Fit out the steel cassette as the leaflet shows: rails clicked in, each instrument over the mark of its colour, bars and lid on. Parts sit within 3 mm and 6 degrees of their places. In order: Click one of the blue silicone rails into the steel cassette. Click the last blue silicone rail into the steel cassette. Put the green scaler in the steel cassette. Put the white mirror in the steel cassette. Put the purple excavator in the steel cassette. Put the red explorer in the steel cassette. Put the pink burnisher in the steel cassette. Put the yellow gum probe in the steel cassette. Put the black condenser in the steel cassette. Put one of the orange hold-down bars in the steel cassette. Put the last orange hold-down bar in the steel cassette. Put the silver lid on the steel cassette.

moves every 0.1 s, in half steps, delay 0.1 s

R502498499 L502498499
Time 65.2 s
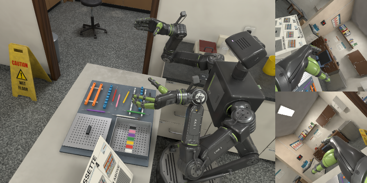C544 R523621492437493422425481563096t515488623i521606624m504606625r487607622l472604602e573696551 L519643403416497554554490583096t515512623i521394624m504394625r487393622l472396602e575702354

R502492499 L502492499
R504478498e500482500 L503478501e500482500
R504462500e503464501 L504462500e502464499
R504450500e500454500 L504450498e500454500
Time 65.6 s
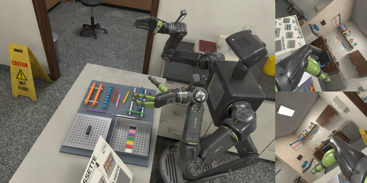C544 R523616492437493422425481563096t515488623i521606624m504606625r487607622l472604602e573692551 L519638403416497554554490583096t515512623i521394624m504394625r487393622l472396602e575698354

R502448499e497452497 L502448499e496454502
R502450499e497454497 L503450501e496454502
R503460501e503462501 L503460501e502460499
R503476501e506478504 L504476498e507476497
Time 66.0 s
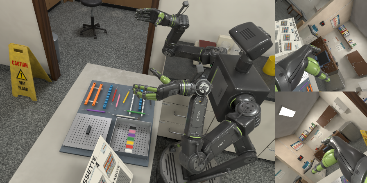C544 R523606492437494422425481563096t515488623i521606624m504606625r487607622l472604602e573682550 L519628403416497554554489583096t515512623i521394624m504394625r487393622l472396602e575688354

L504490498
hold
R504498498
hold
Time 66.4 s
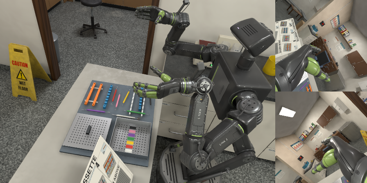C544 R523606492437493422425481563096t515488623i521606624m504606625r487607622l472604602e573681551 L519627403416497554554490583096t515512623i521394624m504394625r487393622l472396602e575687354

hold
B500503499
B502512494
B504525486
B505537479
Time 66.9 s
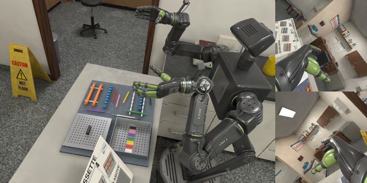C544 R523606492436493423425481564096t515488623i521606624m504606625r487607622l472604602e574681547 L518626403417497555555490583096t515512623i521394624m504394625r487393622l472396602e573687350

B507547475
B508553472
B508555470
B508552472
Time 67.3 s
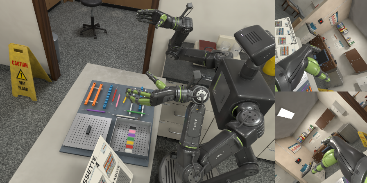C544 R523605480431494428430480568096t515488623i521606624m504606625r487607622l472604602e578681534 L512627392421497561561489579096t515512623i521394624m504394625r487393622l472396602e565687338

B507545475
B505534481
B504523487
hold
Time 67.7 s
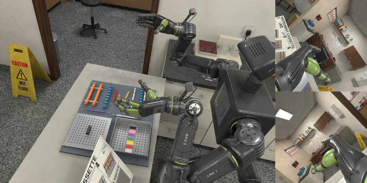C544 R522605468426494434436480574096t515488623i521606624m504606625r487607622l472604602e582681519 L504627381426497567567489573096t515512623i521394624m504394625r487393622l472396602e552687324

hold
hold
hold
hold
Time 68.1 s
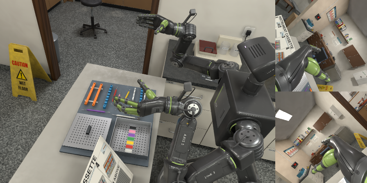C544 R523606470425493434436481574096t515488623i521606624m504606625r487607622l472604602e582681519 L505627383426497568567490573096t515512623i521394624m504394625r487393622l472396602e552687324

hold
hold
hold
hold
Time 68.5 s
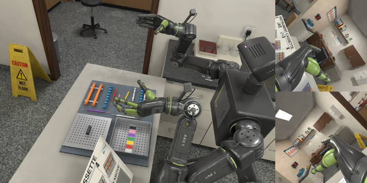C544 R522605468425494434436481574096t515488623i521606624m504606625r487607622l472604602e582681518 L504627381426497567567489573096t515512623i521394624m504394625r487393622l472396602e552687324

hold
Rr500499500
Ri501500500m501500500r500480501l501492504
Ri502500500m502500500r501448487l503463506
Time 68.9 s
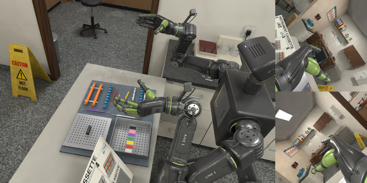C544 R522605469425493434436481574096t515488623i521606624m504606625r487605622l472604602e582681518 L504627382426497567567490573096t515512623i521394624m504394625r487393622l472396602e552687324

Ri502500500r502438457l507439486
Rr502461448l506448460
Rr502488463l504476456
Rr501499488l500497472
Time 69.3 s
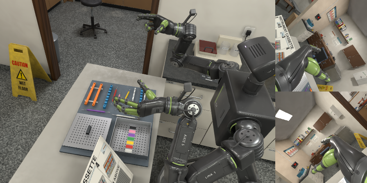C544 R522605469425493434436481574096t515488623i523606624m506606625r490540575l479538578e582681518 L504627382426497567567490573096t515512623i521394624m504394625r487393622l472396602e552687324

Rr500500498l500500492
R502500499t500505501i500493501m500494500r500500497l500501496
R496514500504498498500t500512501i500485501m500488500
R488532503508498494500t500513501i501486501m500488500
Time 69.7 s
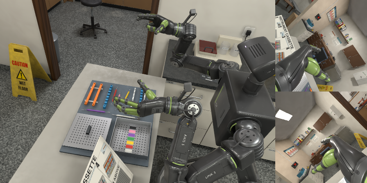C544 R522606469425494434436480574095t515491624i523600625m506602625r490540567l479539560e583682519 L504627382426497567567490573096t515512623i521394624m504394625r487393622l472396602e552687324

R479552507515496489500t500513500i501489500m500488500
R471568508521494484500t500512500i500489500m500488500
R465580511527492482500t500513500i500490500m500488500
R464586511531490480500t500512500i500489500m500488500
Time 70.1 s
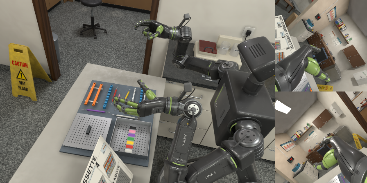C544 R516620470428510431431477569061t515508624i524583626m506586625r490540566l478539559e589687523 L504627382426497567567490573096t515512623i521394624m504394625r487393622l472396602e552687324

R461588510532490478500t500511500i500488500m501488500e535500526
R460586509534490477500t500510500i500488500m501488500e524492520
R461586510536488473500t500509500i500494500m500495500
R462588508536488473500t500503500i500497500m500495500
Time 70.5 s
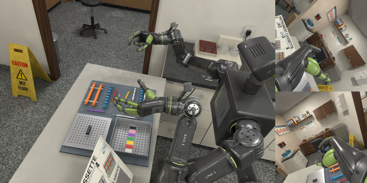C544 R507641473438539432422474557033t515522624i524569626m507571625r490540566l478539559e595686527 L504627382426497567567490573096t515512623i521394624m504394625r487393622l472396602e552687324

R459588507539488474500t500503500
R459586507539488474500t500507499i499495499m500495499r500500499
R459586507540488472500t500502500i500499500m500499500r500501500
R459586505538490473500
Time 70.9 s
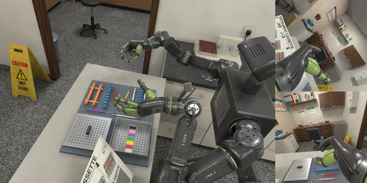C544 R499659475452565441413476543025t515527624i524566626m507567625r490540566l478539559e593684526 L504627382426497567567490573096t515512623i521394624m504394625r487393622l472396602e552687324

R459588505539488474500
R460588504539488474500i500501500
R460590504537490475500
R459590505535490476500
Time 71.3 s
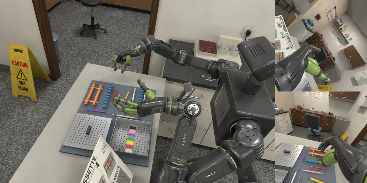C544 R489683477476590463405485527025t515527624i524567626m507567625r490541566l478539559e583681519 L504627382426497567567490573096t515512623i521394624m504394625r487393622l472396602e552687324

R459590505534490477500
R460588504532490479500
R465586504529492481500
R471578504524494485500
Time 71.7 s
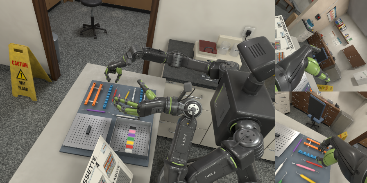C544 R481703479494599485402497517025t515527624i524567626m507567625r490541566l478539559e574681510 L504627382426497567567489573096t515512623i521394624m504394625r487393622l472396602e552687324

R479566502519494489500
R487554501516496491500e484500472
R496540500
R500528500
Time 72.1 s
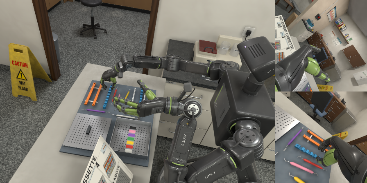C544 R476718480504600499401504514025t515527624i524567626m507567625r490541566l478539559e571682504 L504627382426497567567489573096t515512623i521394624m504394625r487393622l472396602e552687324

R504514498501500502500
hold
hold
R503498501500500500500
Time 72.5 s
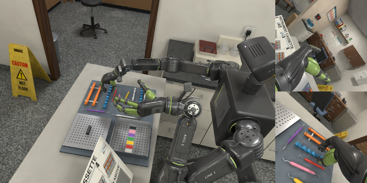C544 R476721480503600499401503513025t515527624i524567626m507567625r490541566l478539559e571683504 L504627382426497567567490573096t515512623i521394624m504394625r487393622l472396602e552687324

hold
R502504499
R499518498
R498534496
R501542497
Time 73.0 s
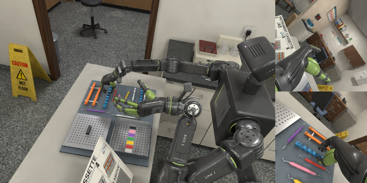C544 R476725479503600499401503513025t515527624i524567626m507567625r490541566l478539559e571684503 L504627382426497567567490573096t515512623i521394624m504394625r487393622l472396602e552687324

R502540499
R503528501
R502516499
R504506498
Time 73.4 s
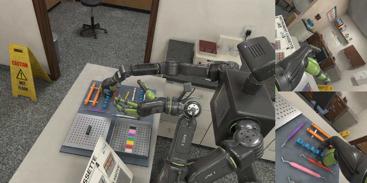C544 R476732479503600499401503513025t515527624i524567626m507567625r490541566l478539559e572688502 L504627382426497567567489573096t515512623i521394624m504394625r487393622l472396602e552687324

hold
hold
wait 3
R503494501
hold
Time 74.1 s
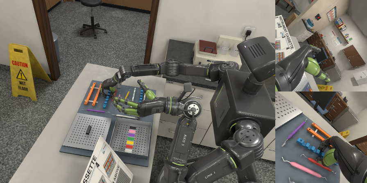C544 R476732479503600499401503513025t515527624i524567626m507567625r490541566l478539559e572688502 L504627382426497567567490573096t515512623i521394624m504394625r487393622l472396602e552687324

hold
R504498498
hold
Rt500505500i500494500m500495500
hold
Rt500505500i500494500m500494500
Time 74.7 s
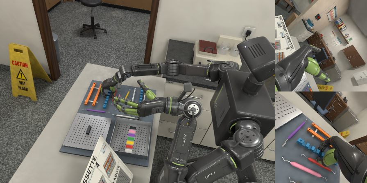C544 R476732479503600499401503513020t515529625i524564626m507564626r490541566l478539559e572688502 L504627382426497567567490573096t515512623i521394624m504394625r487393622l472396602e552687324

Rt500505500i500494500m500494500
Rt500505500i500494500m500494500
Rt500505500i500493500m500494500
Rt500505498i499496498m500498498
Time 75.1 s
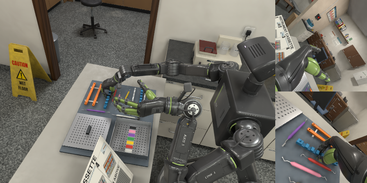C544 R476732479503600499401503513010t515533625i524558626m507558626r490541566l478539559e572688502 L504627382426497567567490573096t515512623i521394624m504394625r487393622l472396602e552687324

Rt501513495i498494496m499495496r500500497l501500498
Rt502520492i498491496m499492495
Rt502521492r500500497l501500497
Rt502513496i499493498m500495498r500500497
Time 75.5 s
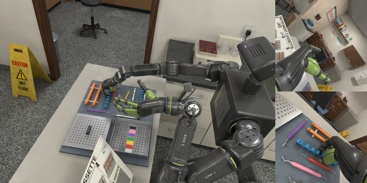C544 R476732479503600499401503513007t515535624i524557625m506557625r490541564l479539558e572688502 L504627382426497567567490573096t515512623i521394624m504394625r487393622l472396602e552687324

Rl500500498
R502494499r500500497l500500498
R502482499r500500497l500500498
R502466499
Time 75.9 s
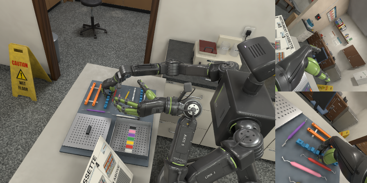C544 R476732479503600499401503513007t515535624i524557626m507558625r490540560l479540555e572687502 L504627382426497567567490573096t515512623i521394624m504394625r487393622l472396602e552687324

R504448498r500501497l500501498
R508438488
R518438462
R528448433r499501499l500501499e491484493
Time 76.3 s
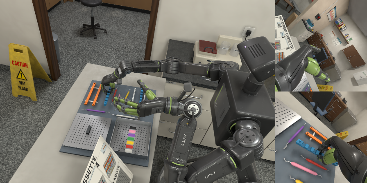C544 R477721477503600499401503514007t515535624i524557626m507558625r491541557l479541552e571683503 L504627382426497567567490573096t515512623i521394624m504394625r487393622l472396602e552687324

R534466413t502514495r499501499l500501499e489492485
R539486404t502516494i498492496m499493497l500501499
R541498399t503518493i498491496r500501499
R539498400t503519493i498490496m499492496
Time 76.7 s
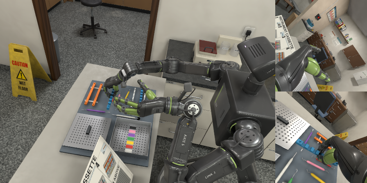C544 R485715458503600499401503514007t515535624i524557625m506557625r490542556l478542551e569684499 L504627382426497567567489573096t515512623i521394624m504394625r487393622l472396602e552687324

R540496402t503518493
R540498402
R540498402e480502450
R539498404
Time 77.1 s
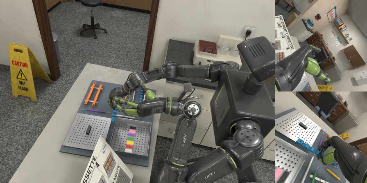C544 R493715436503600499401503514006t515536624i524557625m506557625r490543556l478542551e565686489 L504627382426497567567489573096t515512623i521394624m504394625r487393622l472396602e552687324

R535498415
R534500422
R530504433
R525506441
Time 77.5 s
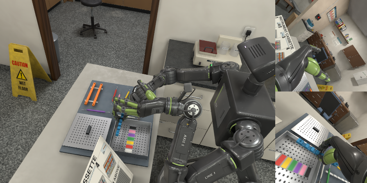C544 R500716417503600499401503513006t515536624i524557625m506557625r490543556l478542551e563687478 L504627381426497567567489573096t515512623i521394624m504394625r487393622l472396602e552687324

R519510454
R516514467
R512512477
R509508485
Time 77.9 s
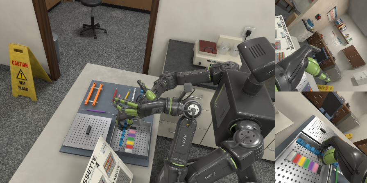C544 R504719408503600499401503513006t515536624i524557625m506557625r490543556l478542551e562689471 L504627381426497567567489573096t515512623i521394624m504394625r487393622l472396602e552687324

R506504493
hold
hold
hold
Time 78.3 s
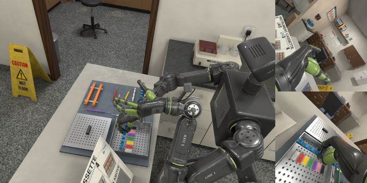C544 R505720406503600499401503513006t515536624i524557625m506557625r490543556l478542551e562689471 L504627381426497567567489573096t515512623i521394624m504394625r487393622l472396602e552687324

hold
hold
R503498503
hold
hold
R502498504
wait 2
R498502501493498494500
R495508498486496489500
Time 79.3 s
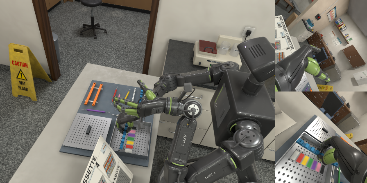C544 R504720406505600497401505513006t515536624i524557625m506557625r490543556l478542551e563690471 L504627381426497567567489573096t515512623i521394624m504394625r487393622l472396602e552687324

R496512500490498491500
R499512503
R502506506
R503502507
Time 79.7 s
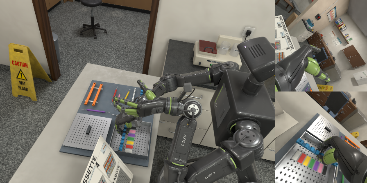C544 R504723406509599493401510511006t515536624i524557625m506557625r490543556l478542551e563691471 L504627381426497567567489573096t515512623i521394624m504394625r487393622l472396602e552687324

R504504505504500500500e498492501
R505510502508500499500
R504516498506500499500
R504522498504500500500
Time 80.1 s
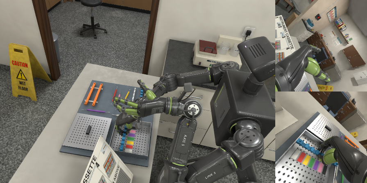C544 R504726406510599497401510512006t515536624i524557625m506557625r490543556l478542551e563691471 L504627381426497567567489573096t515512623i521394624m504394625r487393622l472396602e552687324

R504520500
R504516500
R503512503
R503506501
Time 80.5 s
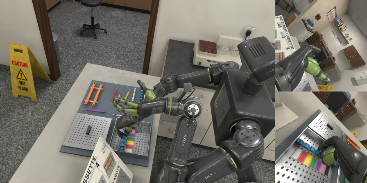C544 R504730406510600498401510512006t515536624i524557625m506557625r490543556l478542551e564693470 L504627381426497567567489573096t515512623i521394624m504394625r487393622l472396602e552687324

R501500502
R498500501
R496500502
R496502502
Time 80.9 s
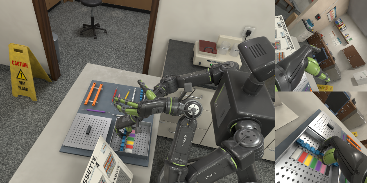C544 R504730406510600498401510512006t515536624i524557625m506557624r490543556l478542551e564692470 L504627381426497567567489573096t515512623i521394624m504394625r487393622l472396602e552687324

R499504503
R503504503500500500500
R503506503
R505508502
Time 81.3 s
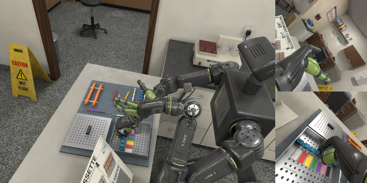C544 R504731406510600498401510512006t515536624i524557625m506557624r490543556l478542551e564693470 L504627381426497567567489573096t515512623i521394624m504394625r487393622l472396602e552687324

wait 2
R503502503t502517494i498491497
R503498503t501511496i498495498m500497498r500499502l500499501
Rt500499500i500504500m500504500r500499503l501497503
R503498503t500491501i500509500m500509501r500498508l501498507
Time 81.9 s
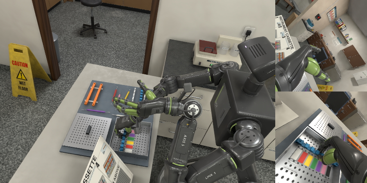C544 R504731406510599498401510512008t515535623i524558625m506558624r490542558l478540552e564693470 L504627381426497567567489573096t515512623i521394624m504394625r487393622l472396602e552687324

Rt500490501i500510500m500510501r500499505
Rt499490501m500506501l500500504
Rt500496500i500502500r500500502
R502494499t500499500l500500501
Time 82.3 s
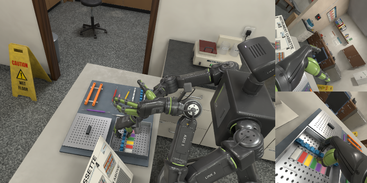C544 R504731407510599498401510512027t515525624i524568625m506567626r490541563l479539559e564693470 L504627381426497567567489573096t515512623i521394624m504394625r487393622l472396602e552687324

R502482499t500501500r500500502
R503470501r500500502
R503460501
R502454506
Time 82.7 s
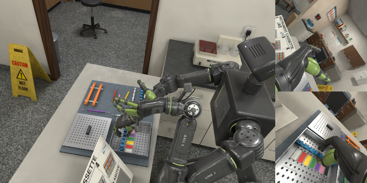C544 R504726406510600498401510512026t515526624i524567625m506567626r490540566l478539559e563691470 L504627381426497567567489573096t515512623i521394624m504394625r487393622l472396602e552687324

R506446513
R511448530
R518460562e503488557
R526476589501498502500
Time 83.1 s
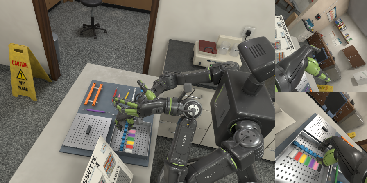C544 R506716413510600498401510512026t515526624i524567625m506567626r490540566l479539559e563687477 L504627381426497567567489573096t515512623i521394624m504394625r487393622l472396602e552687324

R530486600
R531494602501500502500
R530498600501500502500
R530500600501498502500
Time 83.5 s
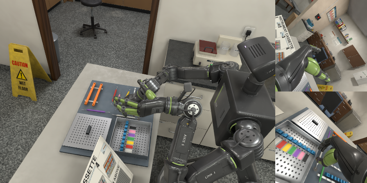C544 R512715435507600499401507511026t515526624i524567625m506567626r490540566l479539559e570690496 L504627382426497567567489573096t515512623i521394624m504394625r487393622l472396602e552687324

R530498598e550498585
R530498598 L503498501
R530498598501500502500
R530498598499498503500
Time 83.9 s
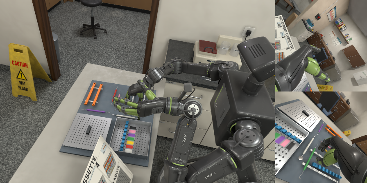C544 R518715457506600499401506510026t515526624i524567625m506567626r490540566l479539559e582690514 L504627382426497567567490573096t515512623i521394624m504394625r487393622l472396602e552687324

R530498600501498502500
R530498600501498502500
R530498598501500502500
R528500595501500502500e579472555
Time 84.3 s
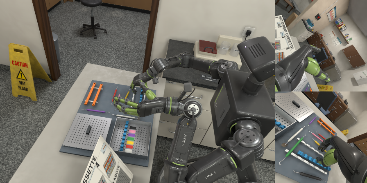C544 R524715479504600499401504509026t515526624i524567625m506567626r490540566l479539559e599687529 L504627382426497568567490573096t515512623i521394624m504394625r487393622l472396602e552687324

R527502588
R525506578501500502500
R519508564
R514512548
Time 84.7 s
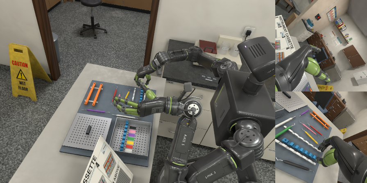C544 R528716496503600500400503509026t515526624i524567625m506567626r490540566l479539559e614681537 L504627382426497567567490573096t515512623i521394624m504394625r487393622l472396602e552687324

R510514533
R507512521
R506506508
hold
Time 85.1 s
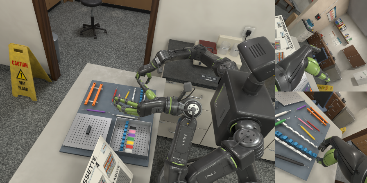C544 R530719502503600499400503509026t515526624i524567625m506567626r490540566l479539559e619680539 L504627382426497567567490573096t515512623i521394624m504394625r487393622l472396602e552687324

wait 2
R501498497
R500498496
R499498494
hold
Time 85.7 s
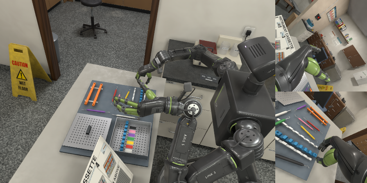C544 R530719501503600500400503509026t515526624i524567625m506567626r490540566l479539559e618680539 L504627382426497567567490573096t515512623i521394624m504394625r487393622l472396602e552687324

hold
hold
R500514500t500503499i500499500m500498499
R498532501t501510498i499496499m500495498r500500498l500500499
